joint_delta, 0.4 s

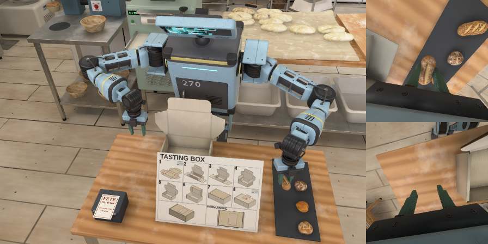R joints 109 64 -101 132 -98 81 -117, 354 -267 132, 0 0 -100, -9 100 0, 50. L joints 84 69 -72 96 80 -85 49, 471 444 102, 1 1 -100, -38 93 0, 30. Torso joints 461. Base. Camera 1398 291 1164, -73 -23 -64, -26 96 -4

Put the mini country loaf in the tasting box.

R500500500499500500499501 L477545506722493481452499 B500500500
